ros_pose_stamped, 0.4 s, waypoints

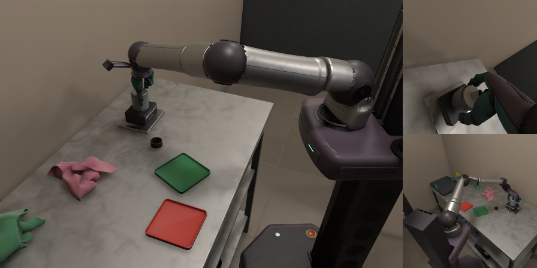R 650 -293 107, -1 1 -100, 17 -98 -1, 66, tips 15 6 124, 24 87 125, 7 88 126, -10 40 64, -22 40 58. Base. Camera 482 784 766, -4 -79 -61, -100 4 2
pose: {position: {x: 0.6500, y: -0.2934, z: 0.1073}, orientation: {x: -0.996, y: -0.088, z: 0.003, w: 0.006}}
gripper: {position: 0.0665}
thumb: {thumb_x: 0.0148, thumb_y: 0.0061, thumb_z: 0.1244}
index: {index_x: 0.0237, index_y: 0.0874, index_z: 0.1255}
middle: {middle_x: 0.0068, middle_y: 0.0878, middle_z: 0.1257}
ring: {ring_x: -0.0096, ring_y: 0.0404, ring_z: 0.0643}
little: {little_x: -0.0219, little_y: 0.0400, little_z: 0.0578}
base: {forward: 0.0000, left: 0.0000, turn_left: 0.000}

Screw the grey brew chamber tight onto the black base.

pose: {position: {x: 0.6486, y: -0.2935, z: 0.1054}, orientation: {x: -0.886, y: -0.464, z: 0.003, w: 0.001}}
thumb: {thumb_x: 0.0146, thumb_y: 0.0057, thumb_z: 0.1244}
index: {index_x: 0.0235, index_y: 0.0874, index_z: 0.1255}
middle: {middle_x: 0.0068, middle_y: 0.0877, middle_z: 0.1257}
ring: {ring_x: -0.0097, ring_y: 0.0404, ring_z: 0.0651}
little: {little_x: -0.0208, little_y: 0.0399, little_z: 0.0590}
